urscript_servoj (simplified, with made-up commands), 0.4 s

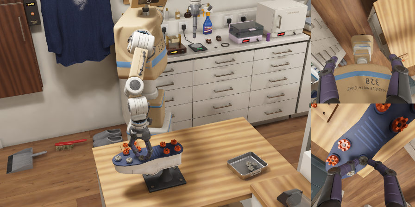R joints 151 59 105 71 23 44 138, 104 -760 985, 0 0 -100, 92 -40 0, 18, tips 0 -17 145, 0 18 146. L joints 162 -15 -119 78 -40 76 -68, 283 -27 1268, 0 0 -100, 0 -100 0, 126, tips 0 75 146, 0 -74 147. Torso joints 561. Base. Camera 361 -1873 1880, -14 86 -50, 99 14 -4
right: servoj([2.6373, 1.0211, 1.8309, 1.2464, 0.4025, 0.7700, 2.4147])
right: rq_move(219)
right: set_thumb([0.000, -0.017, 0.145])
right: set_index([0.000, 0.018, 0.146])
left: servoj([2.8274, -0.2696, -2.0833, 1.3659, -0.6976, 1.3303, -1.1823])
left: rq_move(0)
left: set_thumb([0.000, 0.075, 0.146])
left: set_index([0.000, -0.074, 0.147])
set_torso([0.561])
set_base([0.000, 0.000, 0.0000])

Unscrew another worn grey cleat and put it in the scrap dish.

right: servoj([2.6162, 1.0284, 1.8396, 1.2311, 0.4188, 0.7722, 2.3719])
right: rq_move(249)
right: set_thumb([0.000, 0.008, 0.132])
right: set_index([0.000, -0.019, 0.125])
left: servoj([2.8268, -0.2731, -2.0851, 1.3612, -0.6968, 1.3326, -1.1826])
